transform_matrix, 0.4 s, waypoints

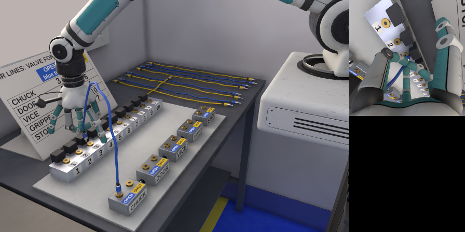R 683 181 963, -1 0 -100, 16 -99 0, 1, tips 0 -8 133, 89 -29 145, 5 4 131, -8 8 133, -89 -29 145. Base. Camera 56 757 1442, 42 -77 -47, -88 -47 -1
matrix: 0.986 0.164 -0.015 0.683 0.164 -0.986 0.002 0.181 -0.014 -0.004 -1.000 0.963; gripper: 0.001; thumb: 0.000 -0.008 0.133; index: 0.089 -0.029 0.145; middle: 0.005 0.004 0.131; ring: -0.008 0.008 0.133; little: -0.089 -0.029 0.145
base: 0.000 0.000 0.000

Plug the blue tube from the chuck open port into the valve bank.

matrix: 1.000 0.006 0.003 0.690 0.006 -1.000 0.006 0.181 0.003 -0.006 -1.000 0.962; gripper: 0.000; thumb: 0.000 -0.003 0.129; index: 0.090 -0.029 0.145; middle: 0.002 0.003 0.129; ring: -0.003 0.003 0.129
